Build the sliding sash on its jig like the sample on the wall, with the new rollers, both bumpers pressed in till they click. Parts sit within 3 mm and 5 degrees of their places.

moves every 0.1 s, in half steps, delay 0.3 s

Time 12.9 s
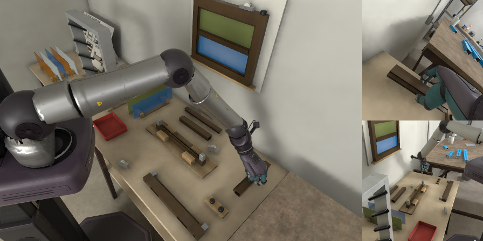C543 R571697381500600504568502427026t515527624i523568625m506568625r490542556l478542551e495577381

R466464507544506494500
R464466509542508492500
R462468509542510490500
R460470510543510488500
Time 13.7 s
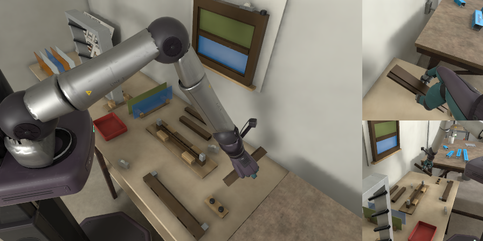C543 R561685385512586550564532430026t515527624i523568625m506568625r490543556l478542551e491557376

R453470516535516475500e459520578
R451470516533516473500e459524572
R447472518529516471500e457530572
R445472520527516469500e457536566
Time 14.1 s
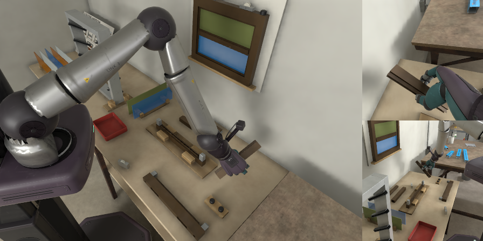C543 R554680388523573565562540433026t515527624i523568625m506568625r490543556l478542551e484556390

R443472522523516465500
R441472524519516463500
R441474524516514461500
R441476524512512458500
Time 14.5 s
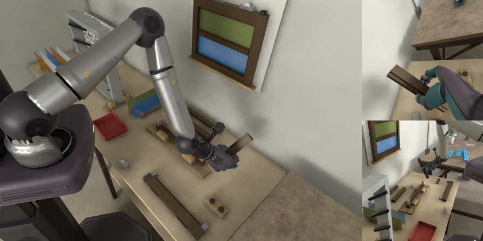C543 R545674393543552574563542434026t515527624i523568625m506568625r490543556l478542551e476560403

R441478524510510458500e442560560
R443478526506510456500
R443482526504510456500
R445486524502510456500
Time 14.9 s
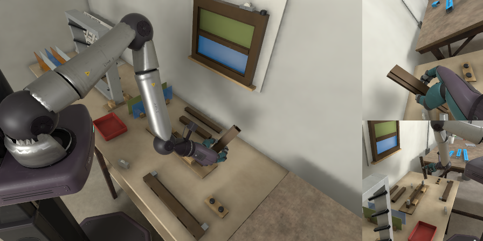C543 R536668397559533574567532432026t515527624i523568625m506568625r490543556l478542551e467568414

R449492522500510456500
R453496520500510458500
R461502516499510464500
R474508509501508474500
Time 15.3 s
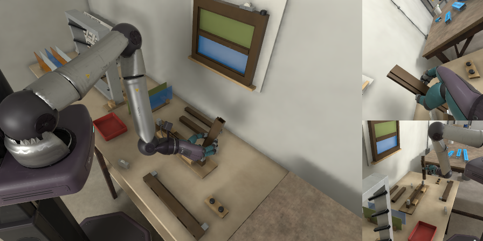C543 R526664402569515570569515429026t515527624i523568625m506568625r490543556l478542551e457578423

R488508504501506484500e484536507
R496506500500502492500e488522506
Re496508502
hold
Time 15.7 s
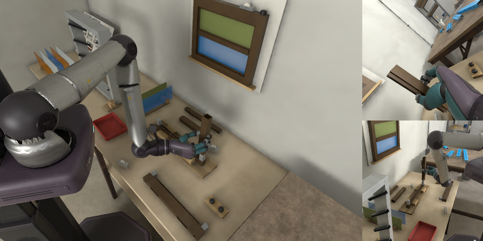C543 R521664404575502567567501425026t515527624i523568625m506568625r490543556l478542551e451588427

hold
R498498498
R498498496
R500500494
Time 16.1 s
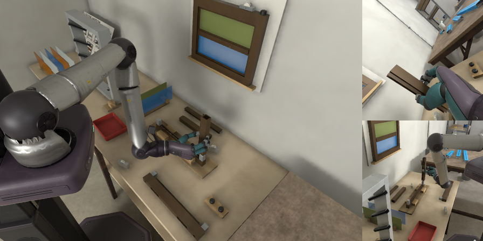C543 R521665404575499566566499425026t515527624i523568625m506568625r490543556l478542551e450591427

R502504494502500498500
R502508494
R500512496t503535485
R498514496
R498518498
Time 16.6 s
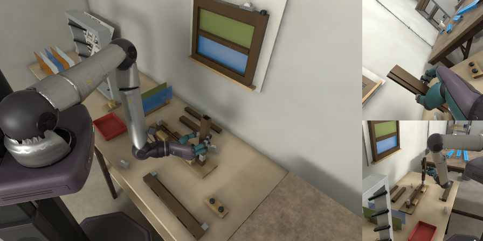C543 R521666404575498566566499425026t515527624i523568625m506568625r490543556l478542551e451591427

R498524498
R498532498
R498542498
R496544500
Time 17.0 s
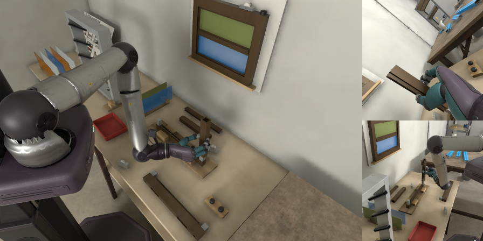C543 R521668404575497566566499425026t515527624i523568625m507568625r490543556l478542551e451594427

R496536500t496535486
R498520498
R498510496
hold
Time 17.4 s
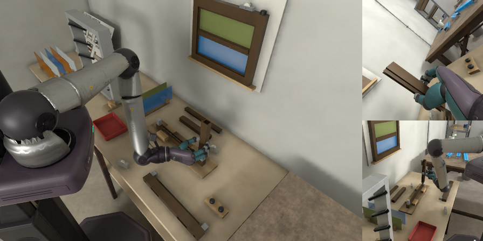C543 R521674404575498566566499425025t520527624i523568625m506567625r490543556l478542551e452599426

R498502496t497536485
hold
hold
R500498496498498500500
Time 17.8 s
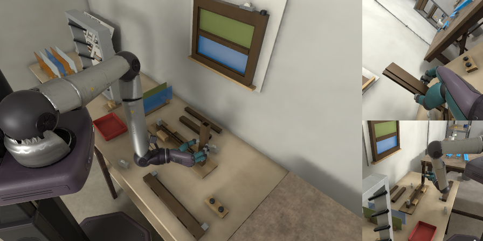C543 R521676404575498566566499425026t518526624i523567625m506567625r490543556l478542551e452601425

R500500494498496500500t496536484i499481493
R500504494e490510504
R498510494498498500500e492514502
R498514496
R498516494t495538484i497483494
R500516494
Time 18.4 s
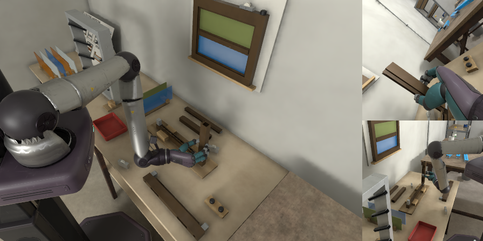C543 R521676404574498567567499426026t518525624i524566625m506566625r490543556l478542551e452602425

hold
R498506494
hold
hold
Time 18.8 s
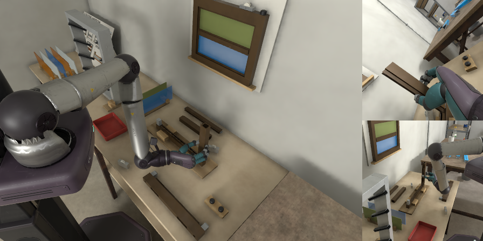C543 R521679404574499567567499426026t518525624i524566625m506566625r490543556l478542551e452604425

Rt496520494i499491498m500491497
Rt501500500i500499500m500499500
R498502496t500498500i500502500m500502500
Rt500497500i500504500m500504500
Rt499492499i500511500m500511500r500499502l500499501
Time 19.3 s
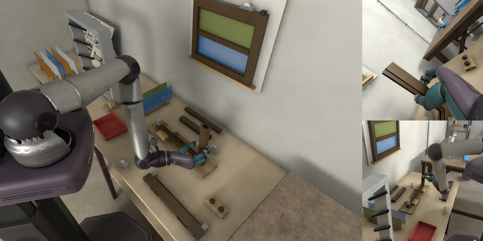C543 R521679404574499567567499426027t518524624i524566625m507566625r490543556l478542551e452605425

Rt497491499i500511500m500510500r500497503l500499503
Rt497494500i500506500r500498506l500499503
Rt498499500r500499504l501498506
Rt499502500l501499504
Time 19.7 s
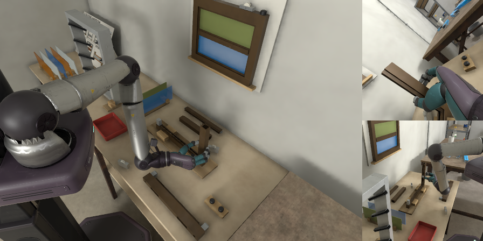C543 R521680403574499567567499426042t518517624i524575625m507574625r490542557l478541552e452605425

Rr500500502l501499504
Rr500500502l500500502
Rr500500502
Rr500500502l500500501
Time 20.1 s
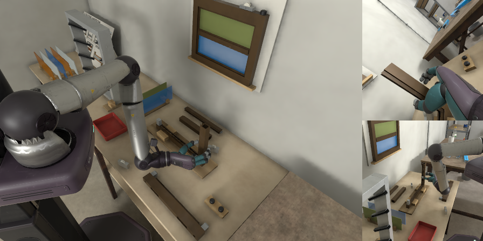C543 R521680404574499567567498426048t515515624i524578625m507578625r490540562l479539557e452605425

Rr500500502
R494498494
R487498485
R475500475
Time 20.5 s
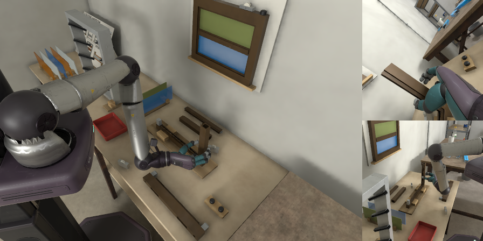C543 R521680404574499567567498426048t515515624i524578625m507578625r490540565l479539559e452605425

R463500465
R451500466
R443500476498500500500
R436498505492500498500
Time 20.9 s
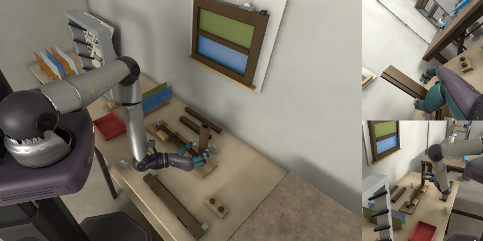C543 R519680402574499567567499426048t515515624i524578625m507578625r490540566l479539560e452606425

R432490547482500495500e451482524
R441484584470498493500e439462532
R460480605462498493500e441452530
R480480601458496492500
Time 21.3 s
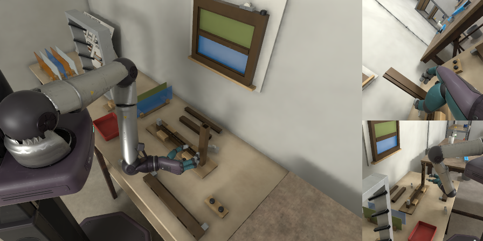C543 R509680399574501567567496426048t515515624i524578625m507578625r490540566l479539560e449607425

R493482584456494494500
R499484566454490498500
R502486550454488502500
R502488542456486504500
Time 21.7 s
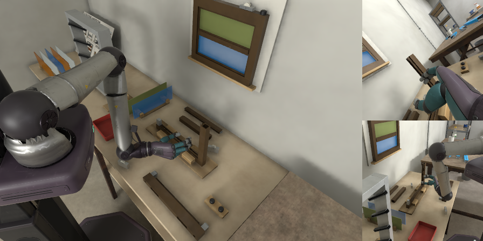C543 R502677416574513567567477430048t515515624i524578625m507578625r490540566l479539560e439600430

R505488538456486504500
R505490538458486504500
R507490538458486504500
R506490540458484506500e478452503
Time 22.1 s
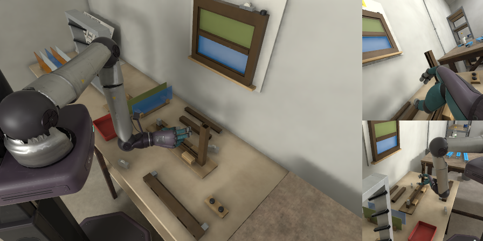C543 R502676426569532565572460444048t515515624i524578625m507578625r490540566l479539560e435592432

R506488542456484508500e476448501
R508488544456484508500e478444499
R508490544458484508500e482444497
R510490546458484510500
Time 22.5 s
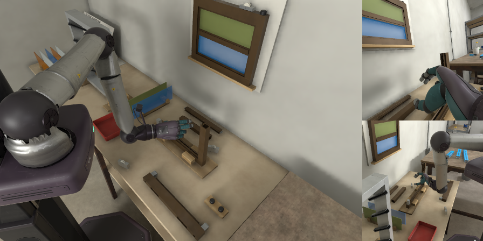C543 R503675433561551560578450463048t515515624i524578625m507578625r490540566l479539560e432585433

R512490551460482510500
R512492553459482512500
R514494555459480512500
R516494559461478515500
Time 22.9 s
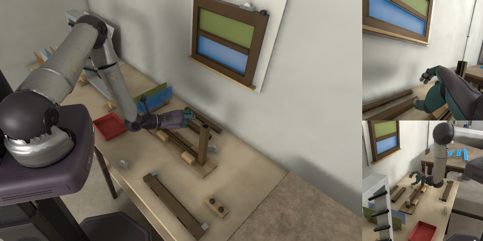C543 R505674441552569550584447485048t515515624i524578625m507578625r490540566l479539560e428575433

R518494561461476515500
R520498563463476517500
R522502563465474515500
R524506563465472515500
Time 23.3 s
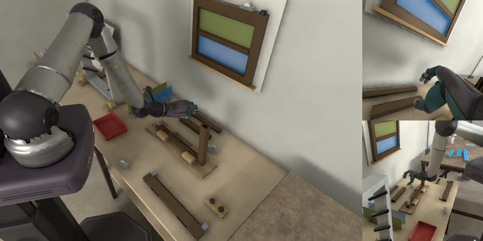C543 R507674451541583537588453508048t515515624i524578625m507578625r490540566l479539560e428566431

R528512561467472515500
R530520555467472515500
R528532543467470513500
R527540527466470511500
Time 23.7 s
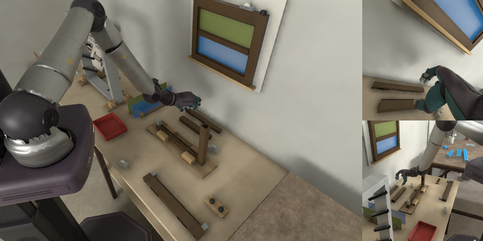C543 R511676462528593523589466532048t515515624i524578625m507578625r490540566l479539560e431561429

R522546507466470509500
R516550491466472507500
R511548478466474505500
R505546470470478505500
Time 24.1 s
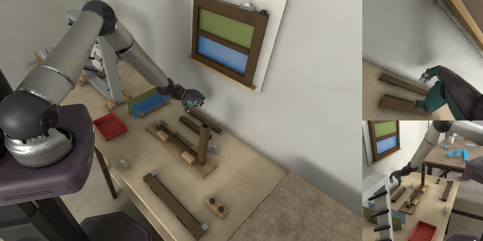C543 R516682469518598507583482553048t515515624i524578625m507578625r490540566l479539560e438563428

R503538470478484503500
R501528474486490501500
hold
R498502494498498500500
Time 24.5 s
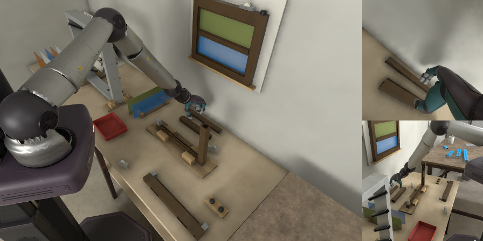C543 R518691465515598489574496567048t515515624i524578625m507578625r490540566l479539560e445568427

hold
hold
R498520496
R498542494
R498558494
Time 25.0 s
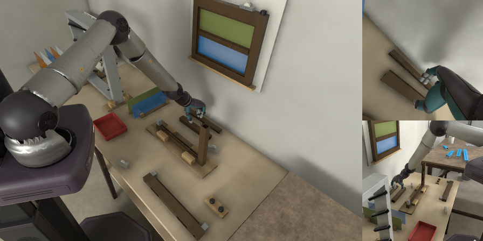C543 R518694462515598485572500569048t515515624i524578625m507578625r490540566l479539560e447570426

R498556496
R498546498
R498536498
R498522498
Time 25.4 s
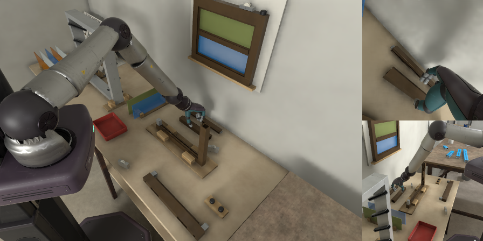C543 R518701462514598485572500569048t515515624i524578625m507578625r490540566l479539560e448575427

hold
R498502498
R500500498
hold
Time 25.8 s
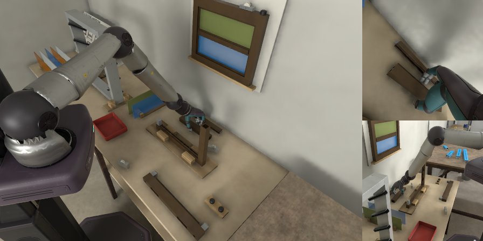C543 R518707462514598485572500569048t515515624i524578625m507578625r490540566l479539560e448582428

hold
hold
Rt500505500i500495500m500495500
hold
Ri500496500m500496500
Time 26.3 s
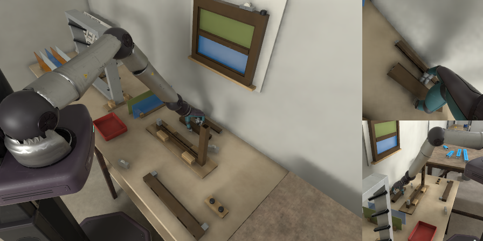C543 R518708462515598485572500569048t515515624i524578625m507578625r490540566l479539560e448583428

Rt500504500i500496500m500496500
Ri500496500m500496500
Rt500503500i500496500m500496500
Rt500503500i500496500m500496500
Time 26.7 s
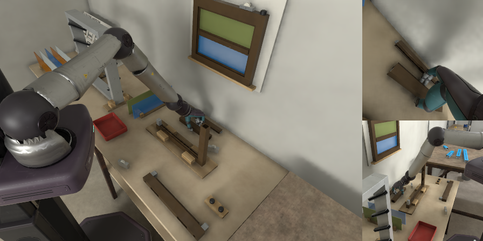C543 R518708462514598485572500569038t515520624i524573625m507573625r490540566l479539560e448583428

Rt500503500i500496500m500496500
R498496498t500501500i500501500m499500500
R498494498t501515497i499494499m499494498r500500499l500500499
R498488498t503529491i498487496m499487495r500500497l501500497
R498476498t504537485i498481494m500482492
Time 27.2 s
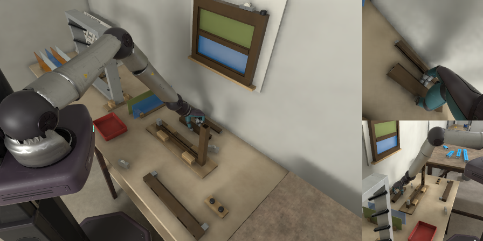C543 R518708462515598485572500569031t515522624i524568625m507568625r490540566l479539560e448583428

R498462498r500500497l501501497
R498452498t503536485i498480493m499481491r500500497l501500497
R498448498l500500498
R498462498r500500497l500500498
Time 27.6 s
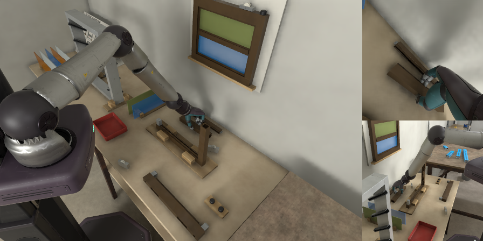C543 R518705462514598485572500569026t516526624i524567625m507568625r490540563l479539557e448581428

R498478498
Rt505536485i497481494m499481492r500501497l500501498
hold
R500498498
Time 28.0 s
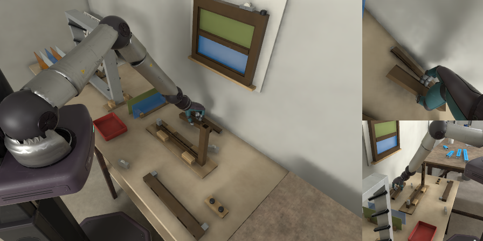C543 R518698462515598485572500569026t515526624i524567625m506567625r490540559l479539554e448574427

Rr499501499l500501499
R496494506506504500500
R491490514512510500500
R483484525522518501500t504537484r500501499l500501499
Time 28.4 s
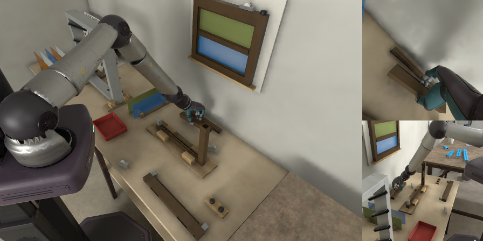C543 R518698462515598485572500569026t515526624i522567625m505567625r491541557l479540552e448573427

R477482531530524501500
R471480533534526501500
R467478533536528501500
R465478531536528503500
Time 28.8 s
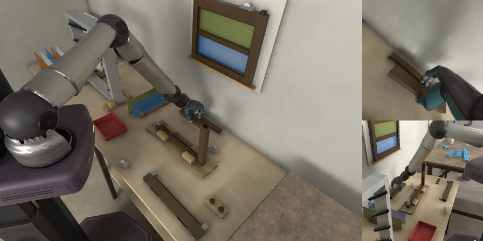C543 R516696465513599493577495564026t515526624i522567625m505567625r490542556l478542551e446573427

R465478529536528503500t503536484r500501500
R465478525536528503500
R465478523536528503500e462500511
R465476519536528501500e462502511
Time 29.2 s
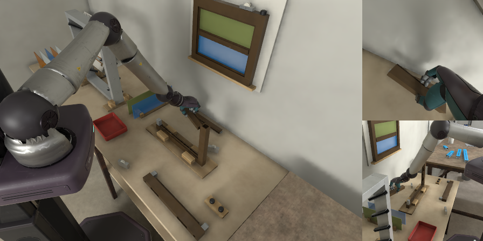C543 R510693472512599512586484547025t515526624i522567625m505567625r490542556l478542551e440572429

R465476517536528501500
R463476513536528501500
R466476509536528501500
R466476507536528501500
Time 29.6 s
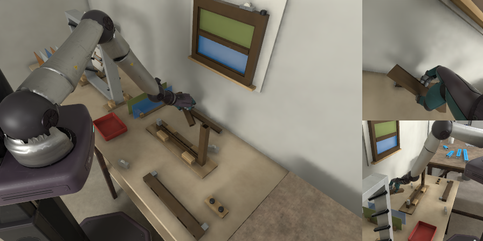C543 R505690477514595529593478530025t515526624i522567625m505567625r490543556l478542551e435571431

R466476503536528501500
R466476499536528499500
R466476495536528499500
R468476491536528499500
